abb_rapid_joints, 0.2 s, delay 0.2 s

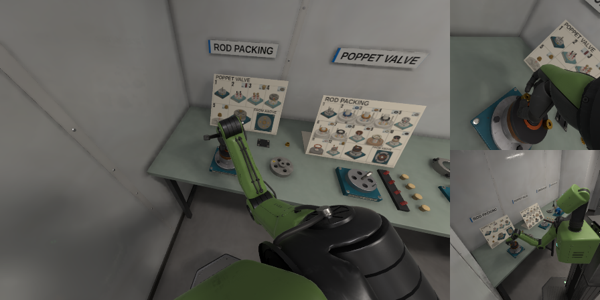R joints 25 10 109 -97 15, 569 -234 108, 2 0 -100, 96 -29 2, 10, tips 18 30 106, 19 64 108, 7 45 69, -10 42 62. Torso joints 726. Base. Head -26 49. Camera 121 -34 629, 59 -29 -75, -44 -90 0
MoveAbsJ [24.6,10.2,109.3,-97.2,15.5], vmax, fine, tool0;
g_MoveTo 9.8;
Set_thumb [18.3,29.8,106.3];
Set_index [18.9,64.4,107.6];
Set_middle [6.7,44.7,68.9];
Set_ring [-10.4,41.9,61.7];
Set_torso [726.3];
Set_base [0.0,0.0,0.0];
Set_head [-25.9,48.7];

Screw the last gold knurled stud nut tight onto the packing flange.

MoveAbsJ [24.6,10.2,109.2,-97.3,15.4], vmax, fine, tool0;
g_MoveTo 1.2;
Set_thumb [8.2,36.3,106.3];
Set_index [28.1,57.1,107.2];
Set_middle [6.7,44.7,69.0];
Set_ring [-10.4,41.9,61.0];
Set_base [-0.1,0.0,0.0];
